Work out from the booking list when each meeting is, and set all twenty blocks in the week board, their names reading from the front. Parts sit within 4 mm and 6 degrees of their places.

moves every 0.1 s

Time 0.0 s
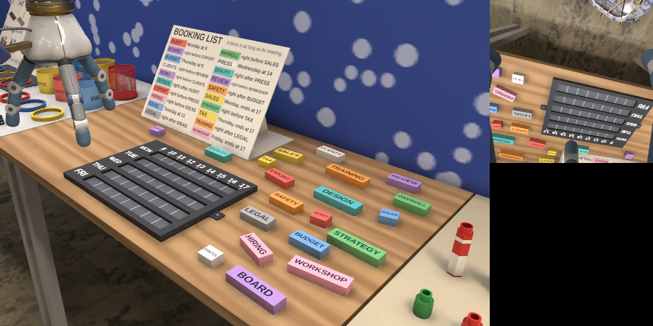C526 R433561409500600499447501585142t500418647i571541647m429541647e357474396

hold
B502498502
B508491506
B516483511
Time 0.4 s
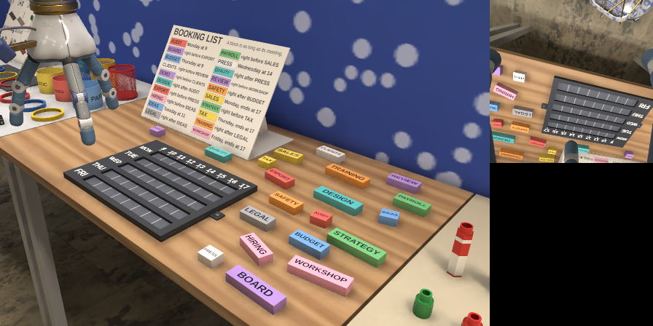C526 R436561409500600499446501584142t500418647i571541647m429541647e359474395

B523475517
B530468522
B537462526
B541458529
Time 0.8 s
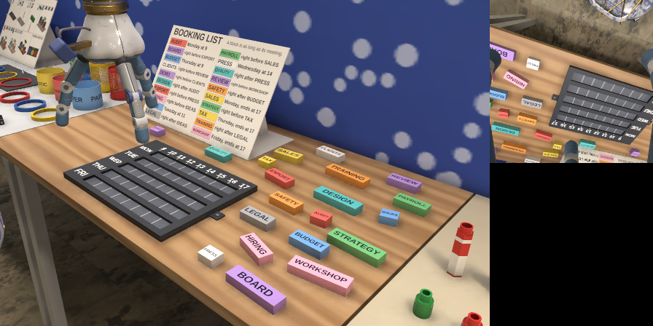C526 R454561411500600499441501581142t500418647i571541647m429541647e376474393

B544455532
B546453533
B545454532
B544455532
